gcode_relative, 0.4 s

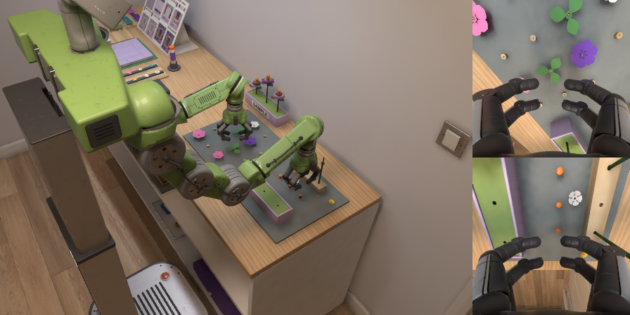R 581 -212 102, -1 0 -100, 100 -1 -1, 26, tips 18 -21 131, 18 21 130, -18 21 130, -18 -20 130. L 540 130 87, 0 0 -100, 85 -52 0, 34, tips 18 25 130, 18 -25 130, -18 -25 130, -18 25 131. Base. Camera -178 -898 1180, 42 59 -69, 82 -57 0

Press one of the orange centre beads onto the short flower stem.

T1 G91 G1 X7.9 Y-12.7 Z-34.2 A-0.3 B-0.2 C-8.9 S26.1
T2 G91 G1 X0.0 Y0.0 Z0.0 A0.0 B0.0 C0.0 S34.5
